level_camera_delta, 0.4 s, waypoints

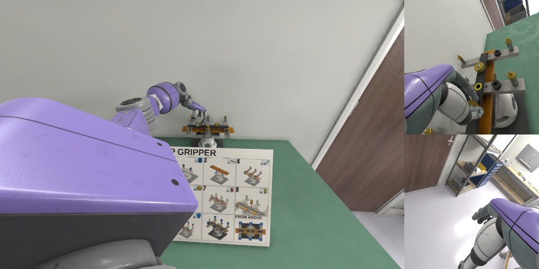R 461 42 -347, 0 100 0, 96 0 29, 96, tips 15 -12 123, 21 106 124, 4 106 125, -13 107 122. L -14 348 691, 2 100 1, -88 2 -48, 14, tips 22 -32 124, 23 -58 124, 6 -63 125, -11 -43 56. Base. Head 63 32. Camera 517, 0 52 85, 100 0 0

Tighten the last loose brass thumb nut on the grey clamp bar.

R500500501500499500500t500500500 L496500502500504500487t487468485i499508497m499515492r500500500 B500500500 E499500
